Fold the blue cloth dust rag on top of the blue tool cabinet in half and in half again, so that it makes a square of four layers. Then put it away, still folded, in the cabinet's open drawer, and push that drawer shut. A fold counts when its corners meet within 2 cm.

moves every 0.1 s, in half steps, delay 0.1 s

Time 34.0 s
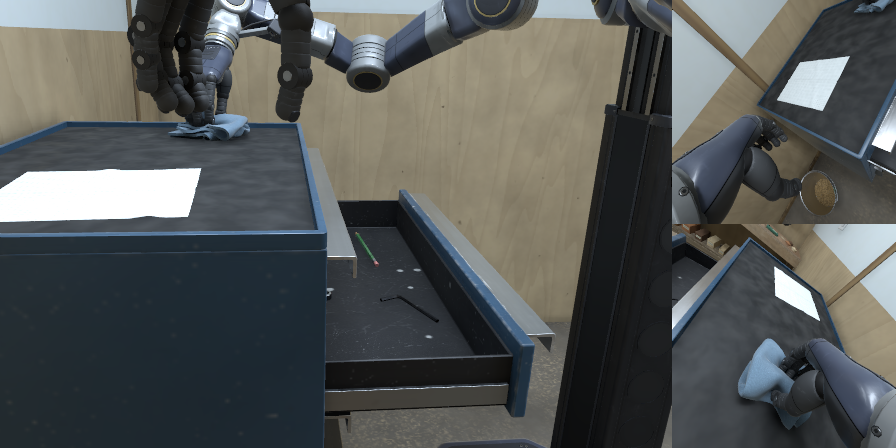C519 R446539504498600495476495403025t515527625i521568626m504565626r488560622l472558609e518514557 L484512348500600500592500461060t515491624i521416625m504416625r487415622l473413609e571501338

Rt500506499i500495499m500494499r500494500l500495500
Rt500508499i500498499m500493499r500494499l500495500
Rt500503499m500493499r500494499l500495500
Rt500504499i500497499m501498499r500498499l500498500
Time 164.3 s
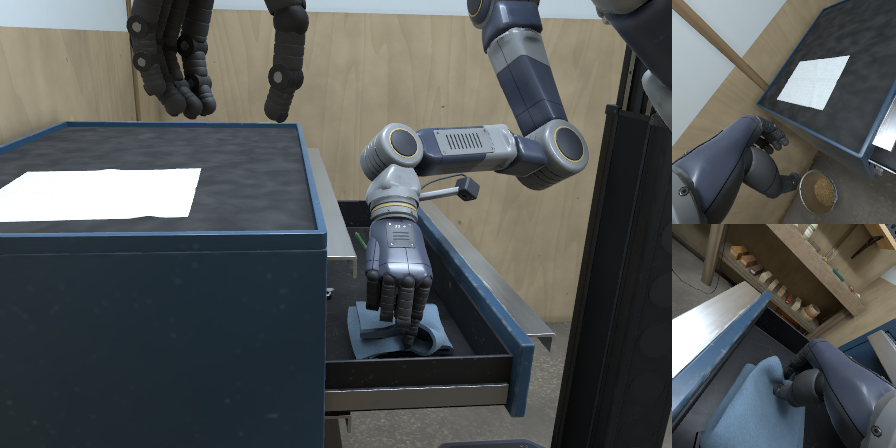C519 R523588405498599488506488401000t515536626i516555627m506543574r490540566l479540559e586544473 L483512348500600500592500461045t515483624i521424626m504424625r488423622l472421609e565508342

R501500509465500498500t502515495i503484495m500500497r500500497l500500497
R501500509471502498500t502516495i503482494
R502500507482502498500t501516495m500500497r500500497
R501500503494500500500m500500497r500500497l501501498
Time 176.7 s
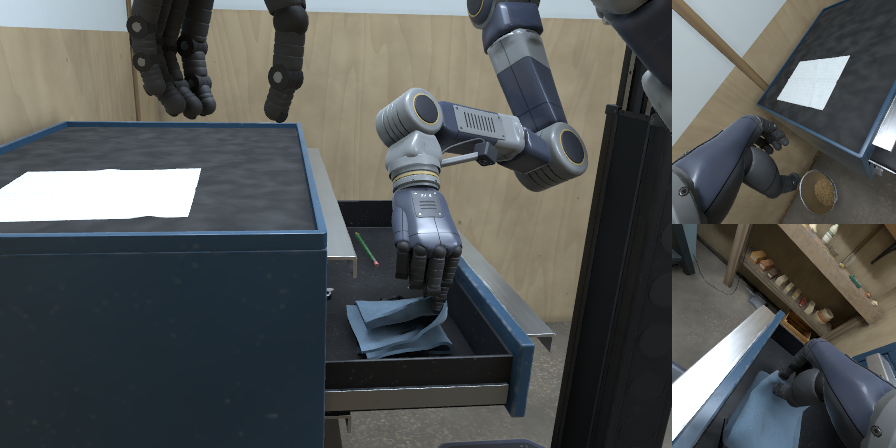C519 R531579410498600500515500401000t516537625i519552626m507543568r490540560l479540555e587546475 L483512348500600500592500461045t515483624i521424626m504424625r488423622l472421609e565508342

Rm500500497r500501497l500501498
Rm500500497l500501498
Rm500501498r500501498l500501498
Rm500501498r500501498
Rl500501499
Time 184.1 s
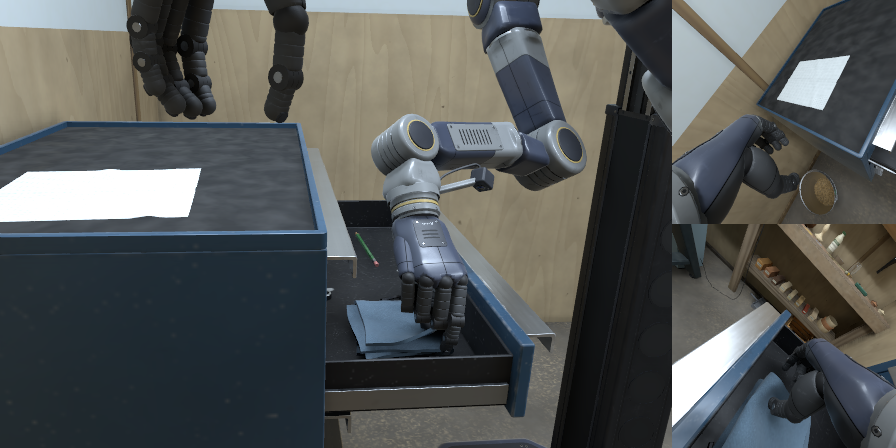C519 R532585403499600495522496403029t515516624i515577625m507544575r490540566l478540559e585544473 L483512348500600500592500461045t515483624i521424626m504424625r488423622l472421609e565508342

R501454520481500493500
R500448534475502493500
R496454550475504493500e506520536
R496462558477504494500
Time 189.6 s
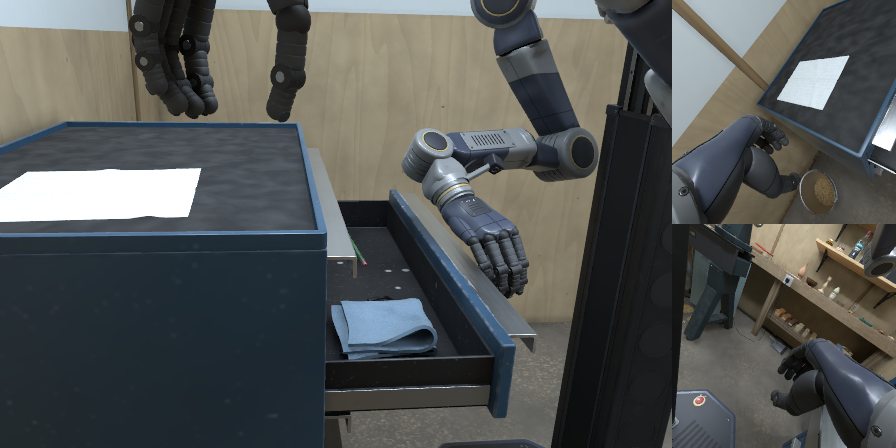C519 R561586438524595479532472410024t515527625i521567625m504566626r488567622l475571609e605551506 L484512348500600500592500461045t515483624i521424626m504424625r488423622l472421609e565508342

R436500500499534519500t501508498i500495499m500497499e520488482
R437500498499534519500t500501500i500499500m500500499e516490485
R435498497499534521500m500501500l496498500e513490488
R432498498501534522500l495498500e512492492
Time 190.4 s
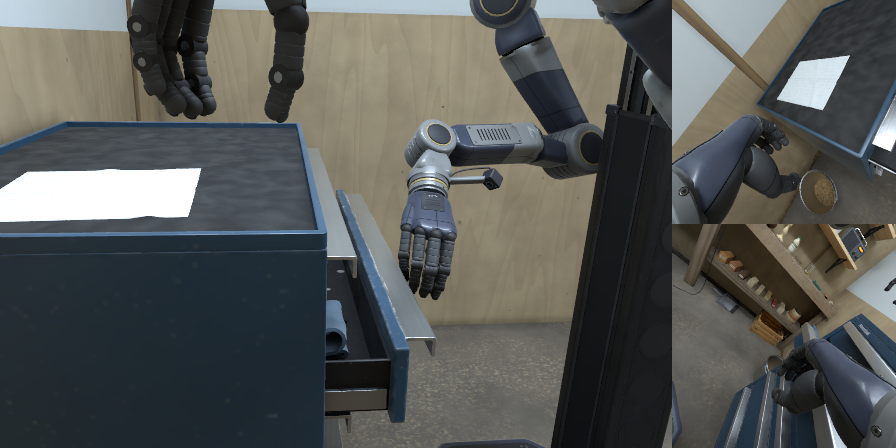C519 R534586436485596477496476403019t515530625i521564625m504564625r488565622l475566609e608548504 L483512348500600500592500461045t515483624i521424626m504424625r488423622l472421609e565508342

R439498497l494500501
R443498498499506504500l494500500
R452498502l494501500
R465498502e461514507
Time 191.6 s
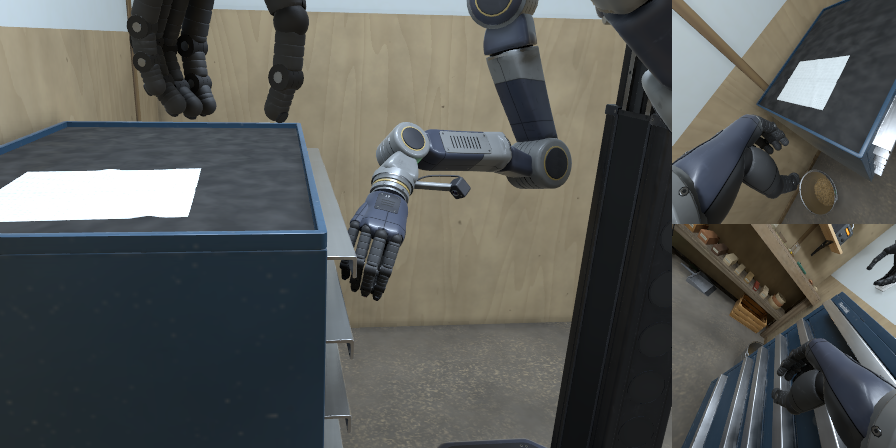C519 R515586434477595478488475404019t515530625i521564625m504564625r488565622l472567609e594555507 L483512348500600500592500461045t515483624i521424626m504424625r488423622l472421609e565508342

R524492509t500496500i500504500m500504500r500504500l500504500
R548484515t500487500i500513500m500512500r500511500l500512500
R572478524r500511500l500512500
R583474531m500508500r500508500e598446483
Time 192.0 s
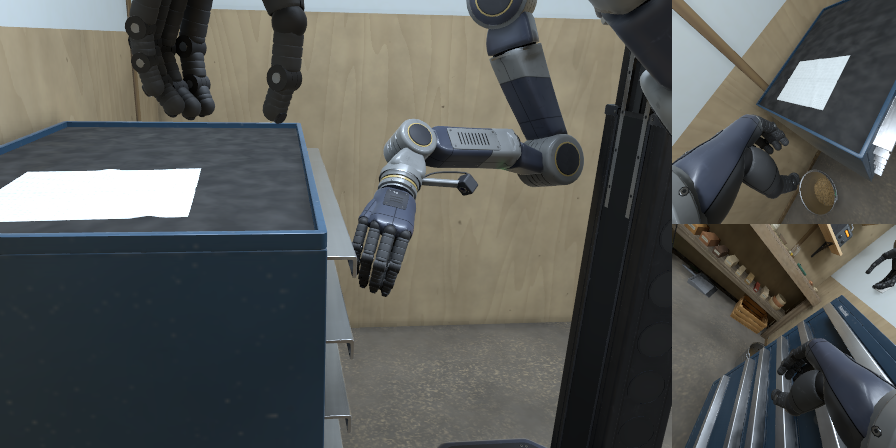C519 R520584436477595478488475404027t515526625i521568625m504569625r488569622l472571610e601552504 L483512348500600500592500461045t515483624i521424626m504424625r488423622l472421609e565508342

R569480528e579450493
R546486519e549466501
R521494512
hold
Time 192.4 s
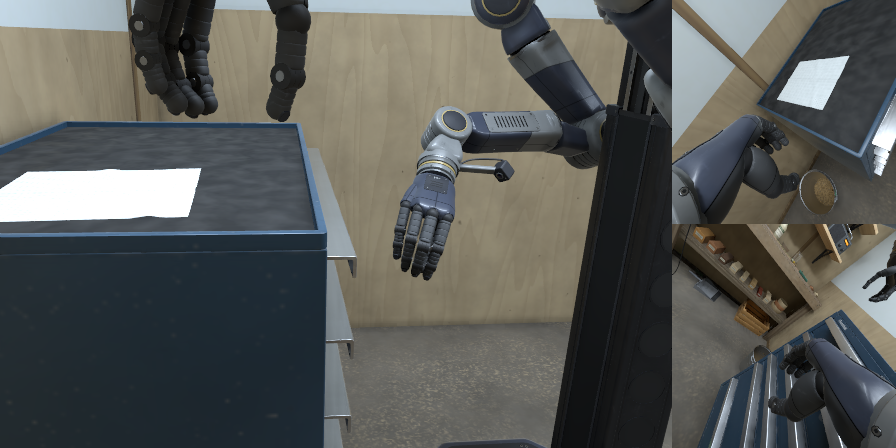C519 R534580441477595478488475404044t515517625i521576625m504577625r488577622l473579610e618542503 L484512348500600500592500461045t515483624i521424626m504424625r488423622l472421609e565508342

hold
R502498501
hold
hold
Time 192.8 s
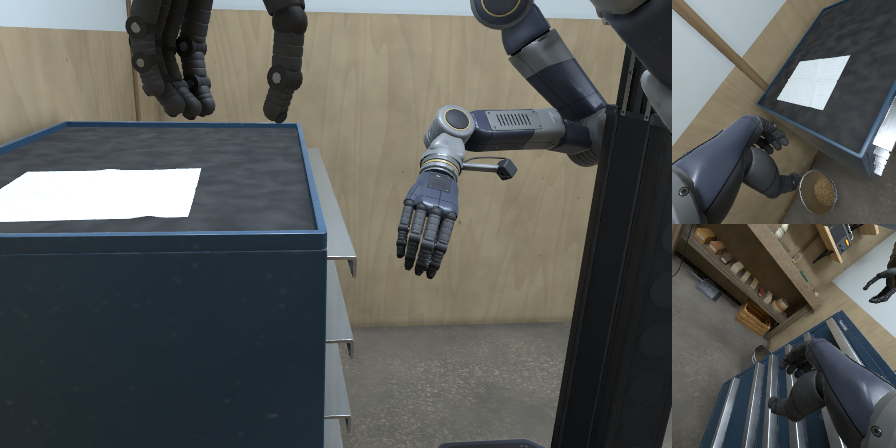C519 R535580442477595478488475404045t515517625i521577625m504577625r488577622l473579610e619542503 L483512348500600500592500461045t515483624i521424626m504424625r488423622l472421609e565508342

hold
hold
hold
hold
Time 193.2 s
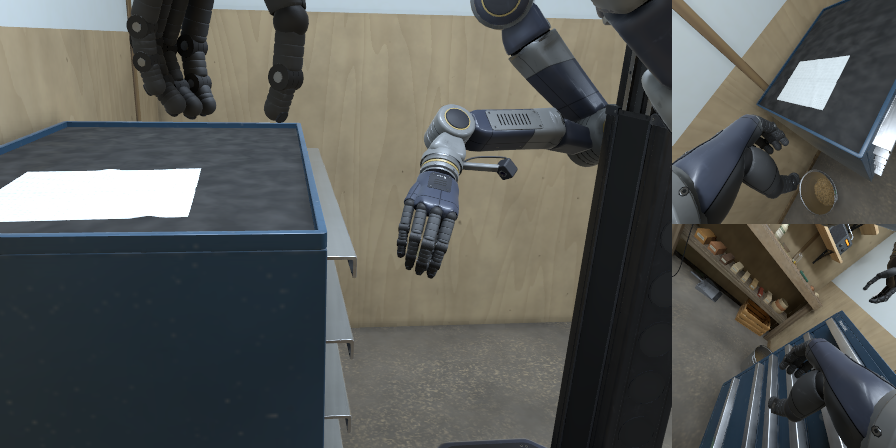C519 R535579441477595478488475404045t515517625i521577625m504577625r488577622l473579610e619542503 L483512348500600500592500461045t515483624i521424626m504424625r488423622l472421609e565508342

hold
hold
hold
hold
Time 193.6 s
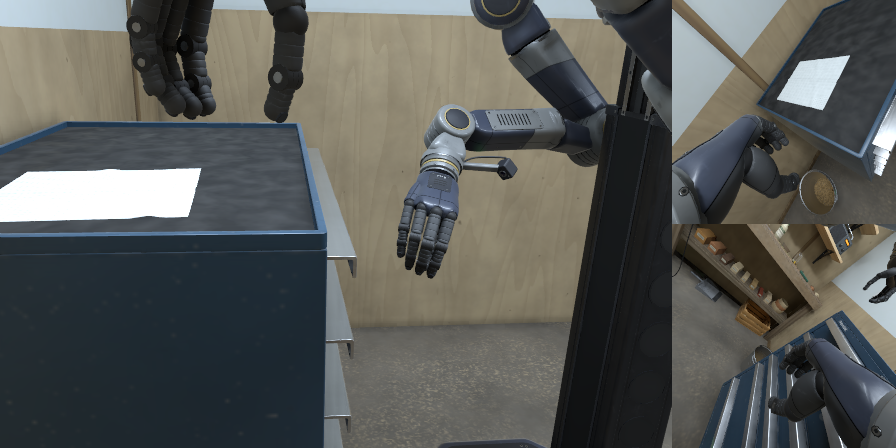C519 R535579441477595478488475404045t515517625i521577625m504577625r488577622l473579610e619542503 L483512348500600500592500461045t515483624i521424626m504424625r488423622l472421609e565508342

done
